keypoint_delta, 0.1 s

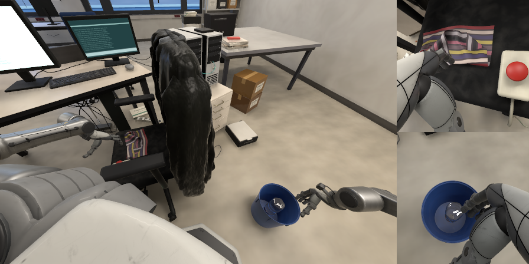R 489 700 188, -46 86 -23, 53 47 71, 91, tips 10 -3 134, 25 105 136, 7 105 136, -11 105 132. L -526 614 438, -20 91 -35, -46 -41 -79, 104, tips 6 39 116, 25 -142 112, 7 -142 112, -11 -143 109. Camera 1178, 0 72 70, 100 0 0

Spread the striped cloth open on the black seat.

R500500500498498497502502503t500500500i500500500m500500500r500500500 L499500500501503504503499505t500499500i500504504m500503504r500503503
